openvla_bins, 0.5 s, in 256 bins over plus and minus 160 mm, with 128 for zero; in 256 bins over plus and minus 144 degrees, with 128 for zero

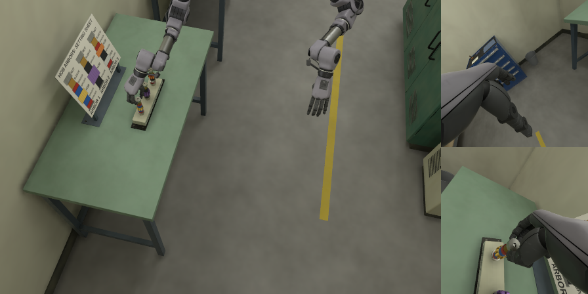R -408 -235 1865, -2 50 87, -64 66 -39, 22, tips 14 28 124, 22 65 125, 5 65 125, -12 41 57, -27 39 52. L 418 -201 1711, -3 50 87, 23 -84 49, 96, tips 15 12 123, 26 -105 124, 5 -106 125, -16 -106 122, -40 -102 103. Base. Camera 1677, 3 -50 -87

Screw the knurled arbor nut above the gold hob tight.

127 128 128 126 153 172 20 128 128 128 128 128 128 128 128 128 128 129 127 128 129 127 128 128 128 128 128 128 255 128 128 128 128 128 128 128 128 128 128 128 128 128 128 128 128 128 128
